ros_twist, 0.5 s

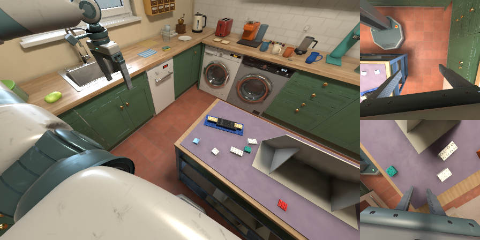R 368 -695 940, 0 1 -100, 61 -79 0, 44. L 399 542 1205, 0 0 -100, 0 100 0, 128. Base. Camera 118 38 1530, 54 32 -77, 51 -86 0

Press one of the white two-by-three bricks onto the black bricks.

right_twist: {linear: {x: 0.087, y: -0.074, z: 0.008}, angular: {x: -0.01, y: 0.00, z: -0.68}}
right_gripper: {position: 0.044}
left_twist: {linear: {x: 0.000, y: 0.000, z: 0.000}, angular: {x: 0.00, y: 0.00, z: 0.00}}
left_gripper: {position: 0.128}
cmd_vel: {linear: {x: 0.000, y: 0.000}, angular: {z: 0.000}}
